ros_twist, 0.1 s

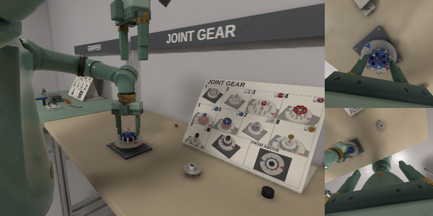R 358 -36 351, 0 0 -100, 0 -100 0, 110. L 413 176 70, 0 0 -100, 78 -63 0, 63. Base. Camera 180 -487 338, 49 84 -24, 86 -50 0

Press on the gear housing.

right_twist: {linear: {x: 0.000, y: 0.000, z: 0.000}, angular: {x: 0.00, y: 0.00, z: 0.00}}
right_gripper: {position: 0.110}
left_twist: {linear: {x: -0.002, y: 0.003, z: 0.043}, angular: {x: 0.00, y: 0.00, z: 0.00}}
left_gripper: {position: 0.063}
cmd_vel: {linear: {x: 0.000, y: 0.000}, angular: {z: 0.00}}
